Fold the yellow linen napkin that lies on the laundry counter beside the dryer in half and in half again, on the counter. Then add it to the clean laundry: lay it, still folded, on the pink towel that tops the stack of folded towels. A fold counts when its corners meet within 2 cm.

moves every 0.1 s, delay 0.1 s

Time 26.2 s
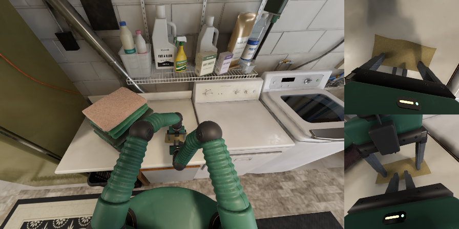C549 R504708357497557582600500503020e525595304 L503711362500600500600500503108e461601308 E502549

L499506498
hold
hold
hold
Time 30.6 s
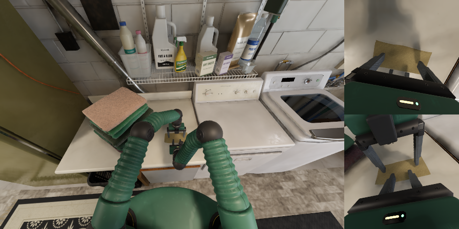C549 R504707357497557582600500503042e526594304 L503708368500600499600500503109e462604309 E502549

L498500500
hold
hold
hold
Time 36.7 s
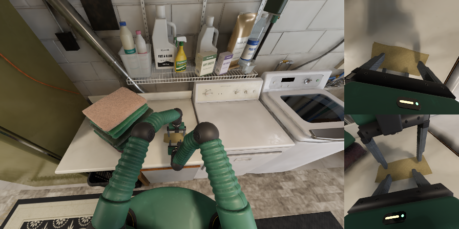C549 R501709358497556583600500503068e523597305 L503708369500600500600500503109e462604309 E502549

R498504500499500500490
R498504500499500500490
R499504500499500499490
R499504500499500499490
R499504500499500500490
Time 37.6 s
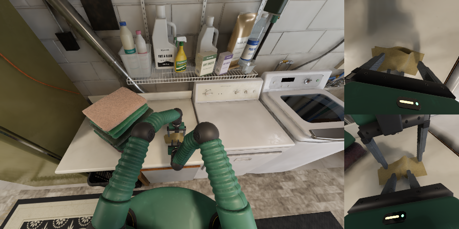C549 R501709358497557582600500503030e523597305 L503708369500600500600500503109e462604309 E502549

hold
hold
hold
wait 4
R500504499499500500540
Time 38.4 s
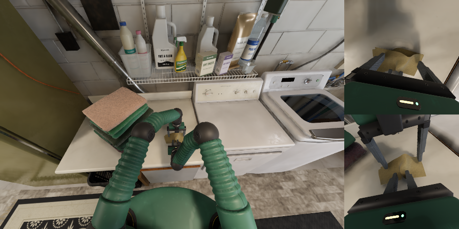C549 R501709358498557582600500503026e523597305 L503708369500600500600500503109e462604310 E502549

R500504499499500500540
R499504499499500500535
hold
R498502499
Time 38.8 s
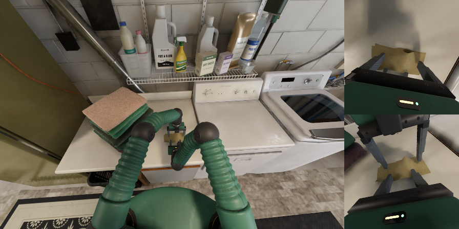C549 R501709358497557582600500503067e523597305 L503708369500600500600500503109e462604310 E502549

R498501499
R498500499
R498498499
hold
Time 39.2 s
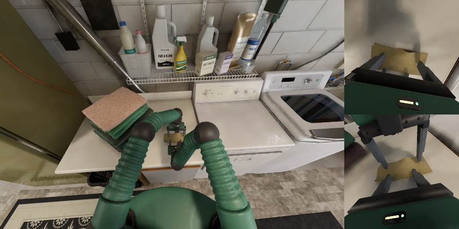C549 R501709357497557582600500503067e523596304 L503708368500600500600500503109e462604309 E502549

hold
hold
R499500501 L496500500500502500460
L495501501501504500460
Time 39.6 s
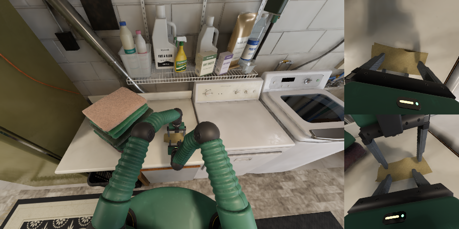C549 R501708357497557582600500503067e523596304 L503708369500600500600500502100e462604309 E502549

R499500501 L494502501501503500460
R499500501 L495504500500501500472
L496505499
L497507498
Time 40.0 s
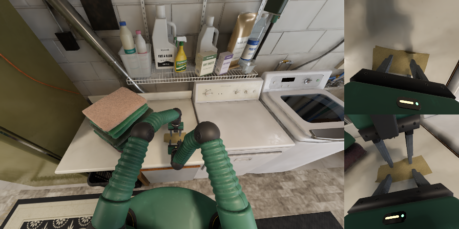C549 R501708358497557582600500503067e524596304 L502709369500600500600500499058e461605310 E502549

hold
hold
hold
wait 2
R499502500 L499502498
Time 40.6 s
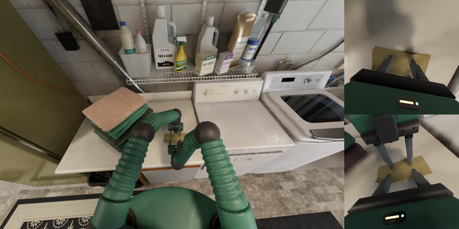C549 R501708358497557582600500503067e524596304 L502710369500600500600500499058e461606310 E502549

R499503500 L498503498
R498503500 L498504498
R498503500 L498504499
R498503500 L499504498
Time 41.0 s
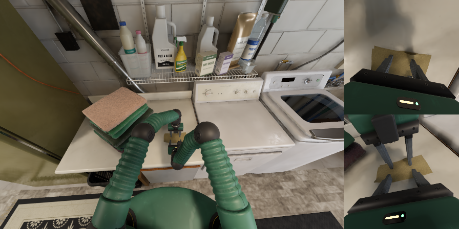C549 R501709358497557582600500503067e524597304 L502711370500600500600500499058e461607310 E502549

R499504499 L498504498
L498504498
L498505498
hold
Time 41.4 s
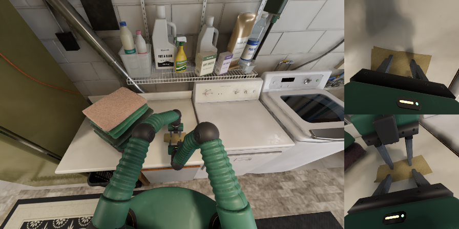C549 R501709358497557582600500503067e524597305 L502712370500600500600500499058e462607311 E502549

hold
L497505497500498500512
L497505497500496500500
L496505496499495500500
L496505496499496500500
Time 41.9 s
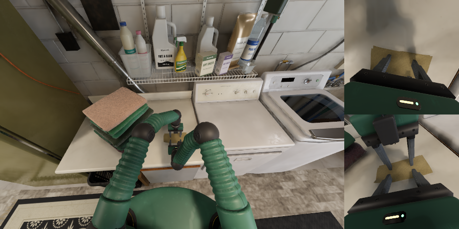C549 R501709358497556582600500503067e524597305 L501712370500600501600500503069e462607311 E502549

L496505497500497500500
hold
hold
hold
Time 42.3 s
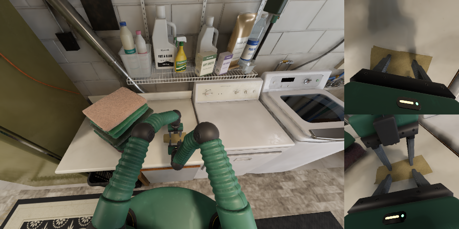C549 R501709358497556582600500503067e523597305 L501712370500600501600500506069e461606310 E502549

R498504500499500499490 L497505498499500500490
R498504500499500499490 L497505498499500500490
R499504500499500500490 L497505498499500500490
R500504501499500500490 L497505498499500500490
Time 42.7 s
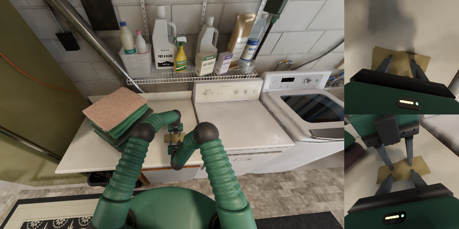C549 R501709359497556582600500503057e524597305 L501712370500600501600500506053e461606311 E502549

R500504501499500499490 L498505498500500500494
R499504500499500499496
hold
L498505498499500500497
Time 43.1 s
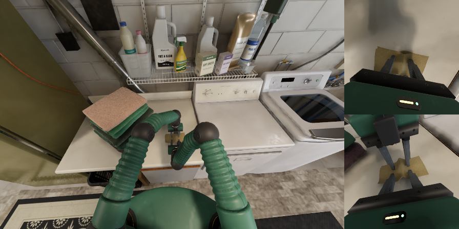C549 R501709359497557582600500504044e524597305 L501712370500600501600500506045e461606311 E502549

hold
hold
hold
hold
L498505498500500500490
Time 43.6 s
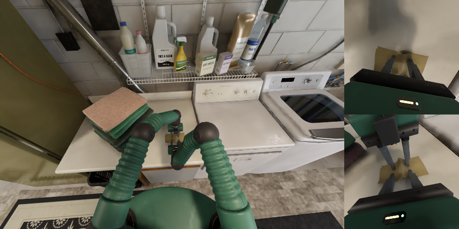C549 R501709359497557582600500504044e524597305 L501712370500600500600500506043e462606311 E502549

L498505498500500500490
L498505499500500500490
L498505499499500500490
L498505499499500500490
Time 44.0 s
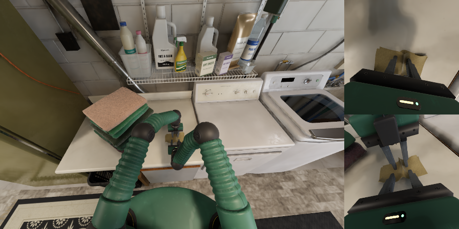C549 R501709359497557582600500504044e524597305 L501712370500600501600500506024e462606311 E502549

hold
L498505498500500499497
hold
hold
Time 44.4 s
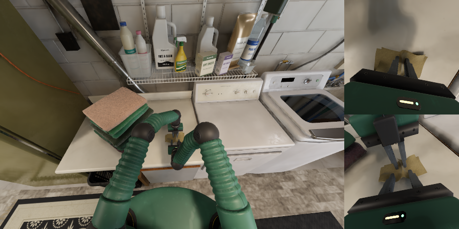C549 R501709359497557582600500504044e524597305 L501712370500600501600500506019e461606311 E502549

hold
hold
hold
L499501499500500500500
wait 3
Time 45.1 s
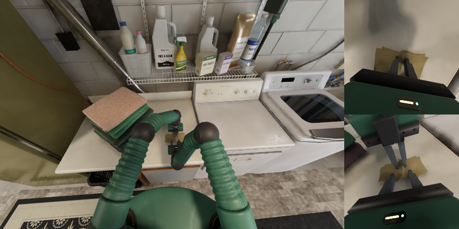C549 R501709358497557582600500504044e524597305 L501711369500600501600500506019e461606310 E502549

hold
L498503498500500500525
R500504500 L498505497
hold
R500504501 L497505498
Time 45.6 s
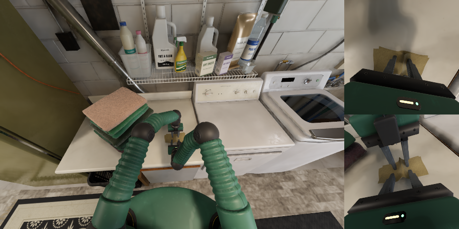C549 R501709358497557582600500504044e523597305 L501712369500600501600500506043e461606310 E502549

R500502501 L497505498499500500500
R500500501
R499498501
R498497500
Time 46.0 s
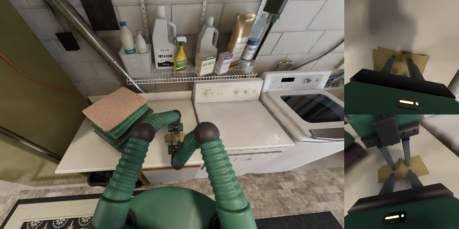C549 R501709358497557582600500503044e524596305 L501712369500600501600500506043e461606310 E502549

R498498500 L497505498
hold
hold
hold
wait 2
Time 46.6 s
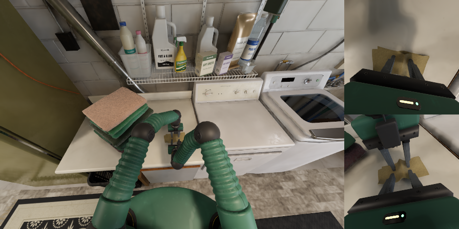C549 R501708359497557582600499503044e523595304 L501712369500600500600500506043e461606310 E502549

R498501501
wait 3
R498498496 L497502498500500500490
R498493491 L497500498500500500490
R499489487 L498497499500500500490
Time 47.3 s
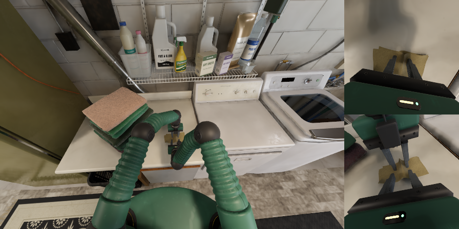C549 R501707356497557582600499504044e523594303 L501711369500600500600500506033e461605310 E502549

R499488486 L498493498500500500490
R499489488 L498490498500500499475
R499490492 L498489498
R498493495 L498489498
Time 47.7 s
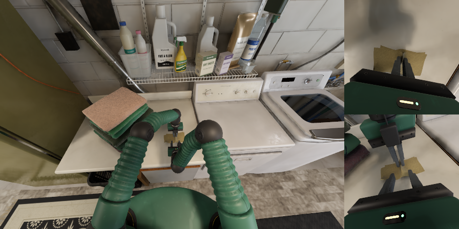C549 R502702352497557582600499504044e523589301 L501708369500600500600500506002e460603309 E502549

R498496497 L499491498
R498498498 L499493499
L498495499
hold
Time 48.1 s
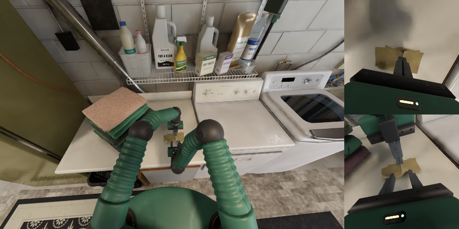C549 R501700351497557582600499503044e523588300 L501704369500600500600500506002e460601308 E502549

R499500500 L498500498
hold
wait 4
R498500499 L497500498
hold
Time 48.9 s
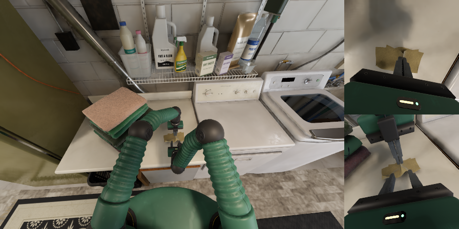C549 R502700350498557582600499503044e523588300 L501704369500600500600500506002e460600308 E502549

hold
hold
L498504498
L498507498500499500500
L497510497
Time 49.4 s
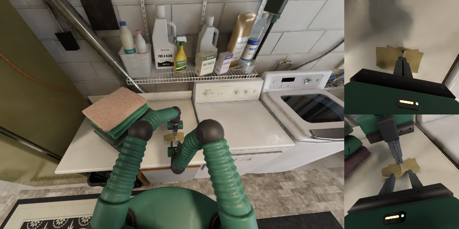C549 R501700350497557582600499503044e523588300 L501705369500600500600500506002e460601309 E502549

L497511497500498500500
L497511497
L497509498500499500500
L497507498500499500500
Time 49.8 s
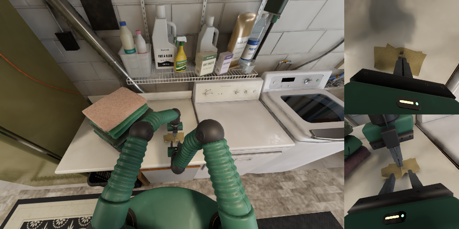C549 R501700350497557582600499503044e523588300 L500709368500600500600500509002e461603309 E502549

L498505498
L498506498
hold
hold
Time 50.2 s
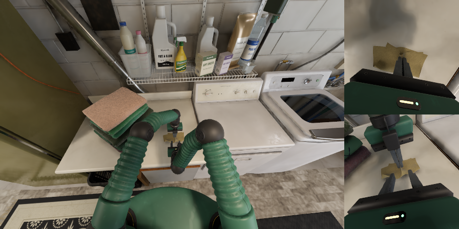C549 R501700351498557582600499503044e523588301 L500710369500600500600500510002e461604310 E502549

hold
L498504498
hold
L498503498
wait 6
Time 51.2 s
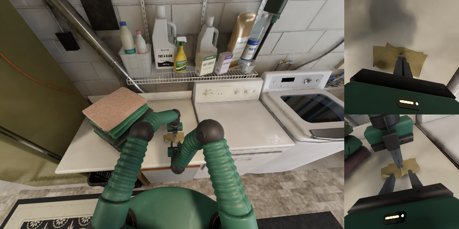C549 R501700351497557582600499503044e523588300 L500710368500600500600500510002e461603310 E502549

L498501498500500500540
L498502498500500500540
L498501499500500500537
hold
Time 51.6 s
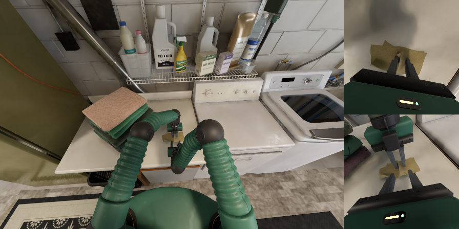C549 R501700350497557582600499503044e523588300 L500710368500600500600500510038e461603309 E502549

hold
hold
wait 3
R503500499 L496500498500500500540
R507500497 L493499498500500500540
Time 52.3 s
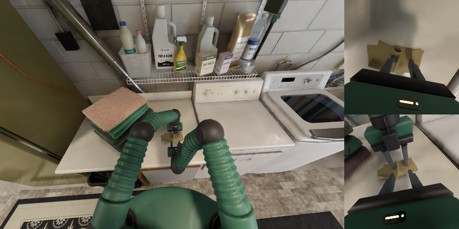C549 R502700350497557582600499504044e524587300 L500710368500600500600500510047e461603309 E502549

R512499495 L490499499500500500540
R514499495 L489499498500500500540
R514499495 L488499498500500500532
R513499495 L489498499
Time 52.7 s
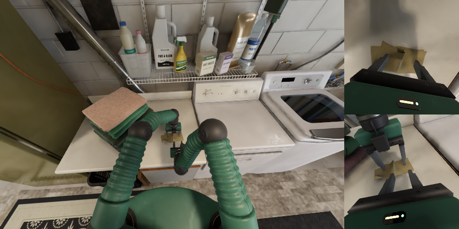C549 R507699349497557582600499504044e527586300 L496709368500600500600500510098e458601309 E502549

R511499496 L490499499
R508500497 L492499499
R504500498 L494500499
hold
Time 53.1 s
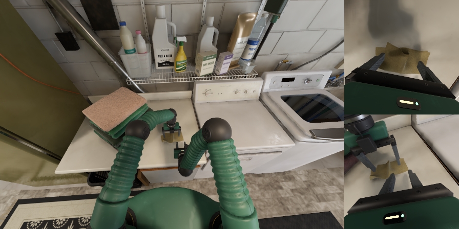C549 R512699347497557582600499504044e529585300 L493708368500600500600500510108e457600309 E502549

hold
R498501500 L499501498
hold
R499501500 L498501496
R501500499 L497501492
R503500498 L497500488
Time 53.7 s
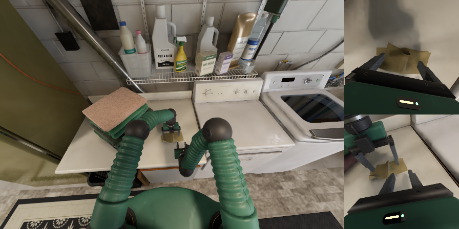C549 R512699347497557582600499503044e529585300 L493709367500600500600501510108e456599309 E502549

R504500498 L497500486
R506500497 L497500485
R507501497 L496500486
R507501497 L496501486
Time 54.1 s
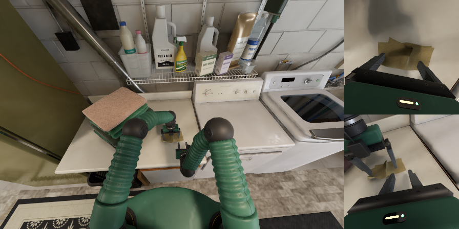C549 R515699346497557582600499503044e531585300 L492709362500600500600501510108e456594307 E502549

R506501498 L496501486
R504500498 L496501487
R502500498 L497500489
R501500499 L498500492
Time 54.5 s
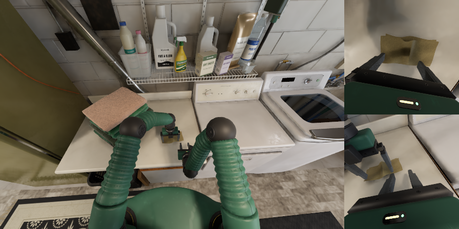C549 R518699346498557582600499503044e532585300 L491709357499600500600501510108e455591306 E502549

L498501495
hold
hold
hold
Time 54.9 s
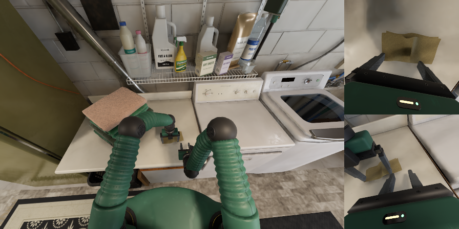C549 R518699346497557582600499504044e533585300 L491709356499600500600501510108e455590305 E502549

L499496504500498500464
L500493509500497499500
L502495516500497499500
L503499521500497500500
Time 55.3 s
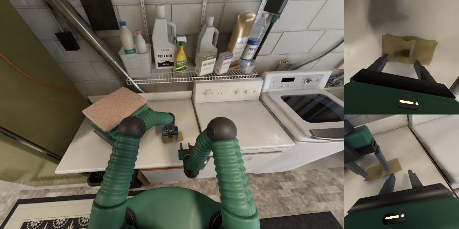C549 R518699346498557582600499503044e532585300 L492707360500600500599500513072e455592306 E502549

L505503522500497500500
L505504520501497500500
L504504517501497500500
L502503513501497500500
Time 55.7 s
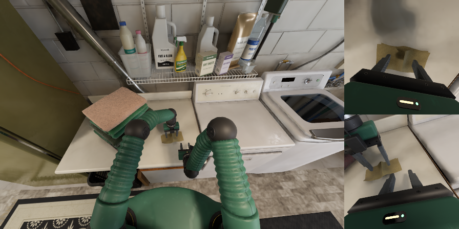C549 R518699345498557582600499503044e532585300 L494708369500600500598500517072e458601309 E502549

L500502506
hold
hold
hold
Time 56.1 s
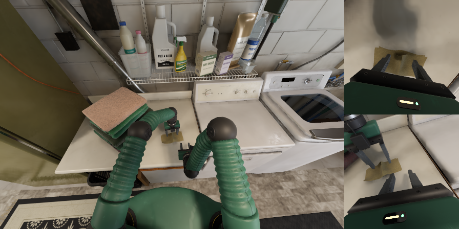C549 R518699345498557582600499503044e532585300 L495708371500600500598500519072e459603309 E502549

L499503498
L499506497
L499507497
L498506497
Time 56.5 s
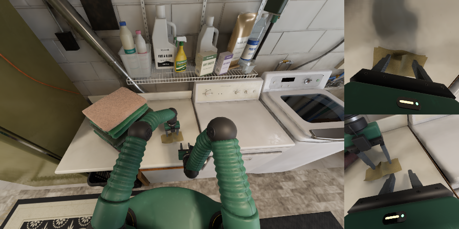C549 R518699345498557582600499503044e532585300 L495710370500600500598500519072e459603310 E502549

L498504498
hold
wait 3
L499501498
L499502498
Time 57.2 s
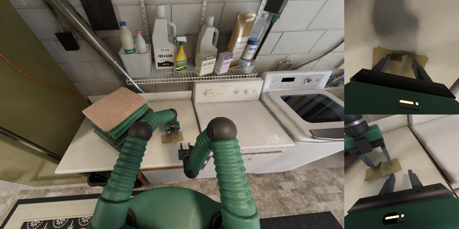C549 R518699345498557582600499503044e532585300 L495711370500600500598500519072e459604310 E502549

L498502498
hold
L498502498
hold
hold
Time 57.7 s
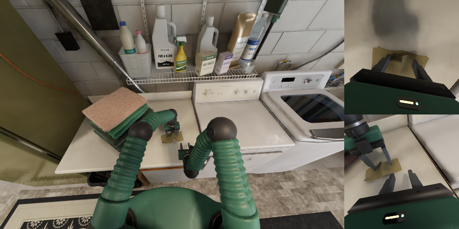C549 R518699345498557582600499503044e532585300 L495711370500600500598500519072e459604310 E502549

hold
L498502499
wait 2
L499503498
hold
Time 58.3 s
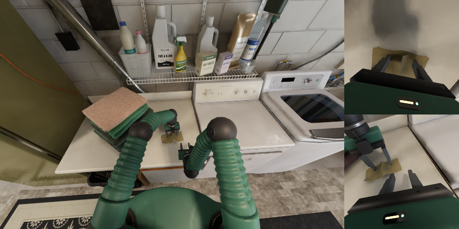C549 R518699346498557582600499503044e533585301 L495712371500600500598500519072e459604310 E502549

hold
L499500498
hold
L498501499
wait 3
